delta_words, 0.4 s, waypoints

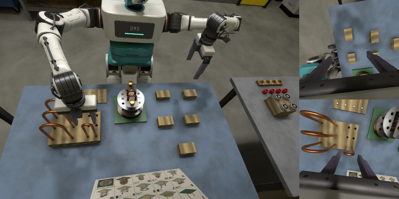R -179 646 278, 0 100 0, 99 0 16, 62. L 322 591 606, 0 100 0, 14 0 -99, 128. Base. Camera 872, 12 84 53, 99 -15 0

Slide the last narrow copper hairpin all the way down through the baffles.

R down 61 near 1 cw 1 L right 0 open 1 B500500500
